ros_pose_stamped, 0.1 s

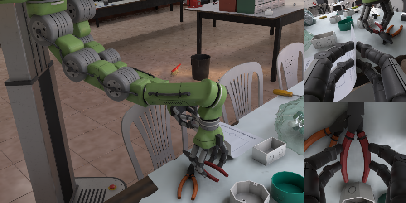R 606 -465 815, 0 0 -100, 79 62 0, 40, tips 18 -27 146, 18 29 146, -18 32 146, -18 -32 146. L 578 -233 857, 50 -85 -19, -86 -46 -21, 0, tips 18 6 148, 18 -8 148, -18 -8 148, -18 6 149. Camera 500 -1330 1447, -6 91 -42, 100 4 -6
right_pose: {position: {x: 0.6061, y: -0.4648, z: 0.8149}, orientation: {x: -0.436, y: -0.900, z: -0.001, w: 0.002}}
right_gripper: {position: 0.0398}
right_thumb: {thumb_x: 0.0185, thumb_y: -0.0273, thumb_z: 0.1462}
right_index: {index_x: 0.0184, index_y: 0.0286, index_z: 0.1460}
right_middle: {middle_x: -0.0184, middle_y: 0.0319, middle_z: 0.1460}
right_ring: {ring_x: -0.0184, ring_y: -0.0323, ring_z: 0.1461}
left_pose: {position: {x: 0.5776, y: -0.2326, z: 0.8571}, orientation: {x: 0.624, y: -0.453, z: 0.584, w: 0.255}}
left_gripper: {position: 0.0000}
left_thumb: {thumb_x: 0.0183, thumb_y: 0.0058, thumb_z: 0.1483}
left_index: {index_x: 0.0184, index_y: -0.0082, index_z: 0.1483}
left_middle: {middle_x: -0.0184, middle_y: -0.0082, middle_z: 0.1485}
left_ring: {ring_x: -0.0184, ring_y: 0.0059, ring_z: 0.1488}

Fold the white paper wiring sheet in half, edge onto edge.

right_pose: {position: {x: 0.6150, y: -0.4572, z: 0.8129}, orientation: {x: -0.436, y: -0.900, z: -0.001, w: 0.002}}
right_gripper: {position: 0.0250}
right_thumb: {thumb_x: 0.0184, thumb_y: -0.0123, thumb_z: 0.1415}
right_index: {index_x: 0.0184, index_y: 0.0063, index_z: 0.1385}
right_middle: {middle_x: -0.0184, middle_y: 0.0084, middle_z: 0.1395}
right_ring: {ring_x: -0.0184, ring_y: -0.0090, ring_z: 0.1393}
left_pose: {position: {x: 0.5854, y: -0.2274, z: 0.8600}, orientation: {x: 0.656, y: -0.401, z: 0.559, w: 0.311}}
left_thumb: {thumb_x: 0.0184, thumb_y: -0.0141, thumb_z: 0.1376}
left_index: {index_x: 0.0184, index_y: 0.0205, index_z: 0.1325}
left_middle: {middle_x: -0.0184, middle_y: 0.0191, middle_z: 0.1332}
left_ring: {ring_x: -0.0184, ring_y: -0.0239, ring_z: 0.1319}
